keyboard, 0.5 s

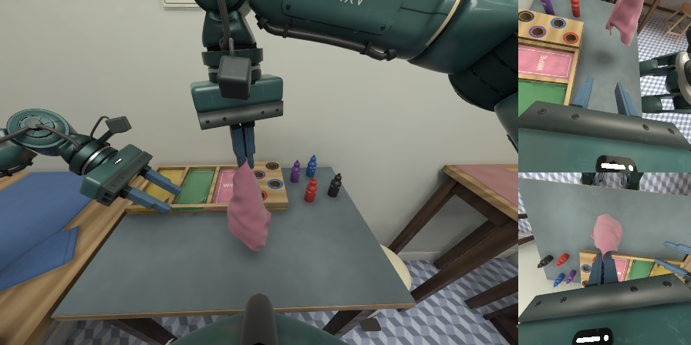R -23 158 239, 5 100 -2, -94 4 -35, 2. L -184 256 250, 75 66 -4, -5 0 -100, 40. Base. Head 0 37. Camera 396, 0 60 80, 100 0 0

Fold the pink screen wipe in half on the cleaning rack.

R> x2
